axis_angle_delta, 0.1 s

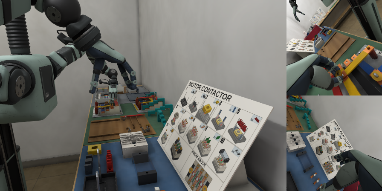R 369 -294 304, -1 0 -100, 95 30 -1, 81, tips 13 -10 103, 18 89 104, 3 90 105, -11 90 102. L 361 443 70, -5 -5 -100, -4 100 -5, 11, tips 13 -28 104, 20 -53 105, 5 -51 104, -9 -36 47. Base. Camera 367 -780 394, 16 96 -23, 98 -17 -4

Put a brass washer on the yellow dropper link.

right position: 0.0 0.0 0.0; rotation: 0.49 -0.87 -0.08 0.1
left position: 0.0 0.0 -0.1; rotation: 0.26 -0.96 0.11 0.1; gripper: 0.0; thumb: 0.2 -1.3 -0.4; index: -0.1 0.8 -0.3; middle: 0.0 0.5 -0.2; ring: 0.0 0.0 0.0
base: 0.0 0.0 0.0
